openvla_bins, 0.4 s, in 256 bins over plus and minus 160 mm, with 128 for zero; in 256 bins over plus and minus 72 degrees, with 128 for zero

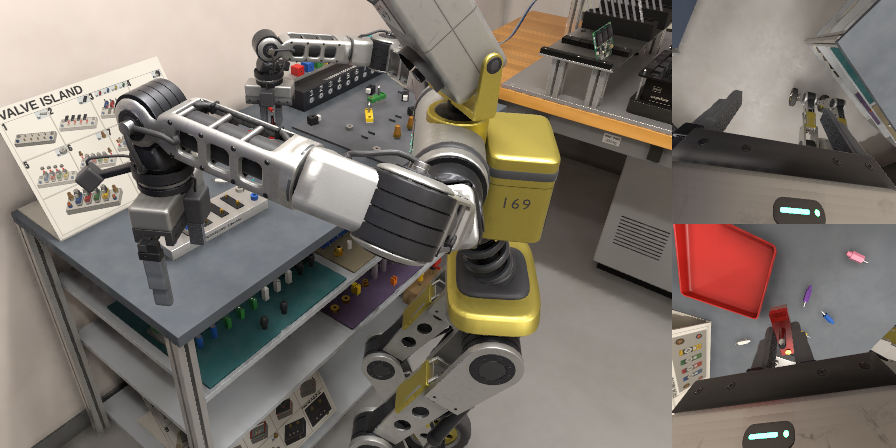R -158 -237 1485, -1 81 59, 99 7 -9, 21. L -197 51 762, -1 81 59, 15 -58 80, 110. Base. Camera 805, 1 -81 -59

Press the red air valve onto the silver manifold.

90 160 72 128 102 109 35 128 128 128 128 128 128 255 128 128 128
